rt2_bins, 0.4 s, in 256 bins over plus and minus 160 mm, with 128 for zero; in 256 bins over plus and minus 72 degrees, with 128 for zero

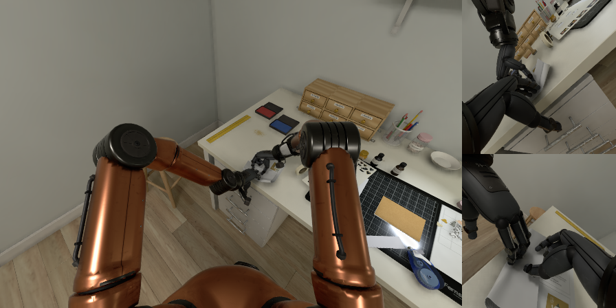R 559 -129 20, -21 22 -95, 67 74 2, 20, tips 13 16 105, 13 62 105, 5 36 62, -8 34 55. L 488 -97 6, 11 -19 -98, -72 66 -21, 74, tips 13 4 104, 17 -82 105, 3 -83 105, -10 -84 102. Camera 60 -2 670, 67 -1 -74, -2 -100 0

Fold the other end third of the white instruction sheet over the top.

0 128 128 128 128 128 128 191 128 128 128 128 128 128 128 128 128 128 128 128 109 106 146 128 128 128 20 128 128 128 128 127 128 128 128 128 128 128 128
